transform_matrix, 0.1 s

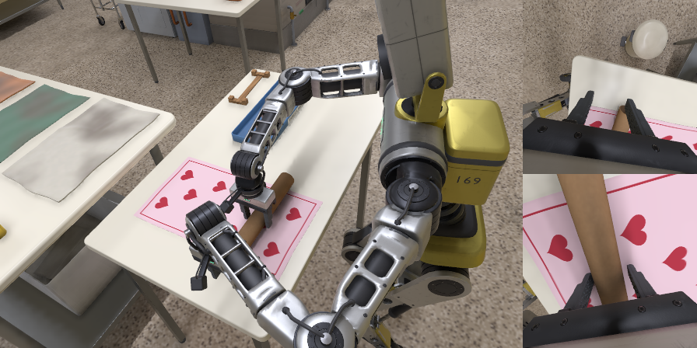R 411 104 847, 0 0 -100, 96 -27 0, 60. L 406 333 927, 0 0 -100, 97 -25 0, 56. Base. Camera 137 688 1668, 27 -65 -71, -96 -25 -13
right matrix: 0.271 0.962 0.000 0.411 0.962 -0.271 0.003 0.104 0.003 -0.001 -1.000 0.847; gripper: 0.060
left matrix: 0.254 0.967 -0.002 0.406 0.967 -0.254 0.003 0.333 0.002 -0.003 -1.000 0.927; gripper: 0.056
base: 0.000 0.000 0.000

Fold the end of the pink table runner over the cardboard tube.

right matrix: 0.272 0.962 0.000 0.411 0.962 -0.272 0.001 0.104 0.001 0.000 -1.000 0.853
left matrix: 0.254 0.967 -0.002 0.402 0.967 -0.254 0.003 0.330 0.002 -0.003 -1.000 0.926; gripper: 0.059
